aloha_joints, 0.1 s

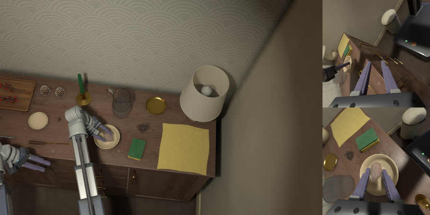R joints -20 109 109 -31 -101 -29, 630 -81 62, 0 -53 -85, -72 59 -37, 35. L joints 22 4 20 44 -106 20, 444 156 99, 0 -72 -69, -58 56 -59, 29. Torso joints 574. Camera 41 -225 1599, 45 -6 -89, 9 -99 11
[0.382, 0.004, 0.020, 0.772, -1.843, 0.342, 0.36, -0.356, 0.109, 0.109, -0.533, -1.759, -0.502, 0.44, 0.574]

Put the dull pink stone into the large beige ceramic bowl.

[0.382, 0.004, 0.020, 0.772, -1.843, 0.342, 0.36, -0.306, 0.104, 0.104, -0.396, -1.691, -0.525, 0.31, 0.574]
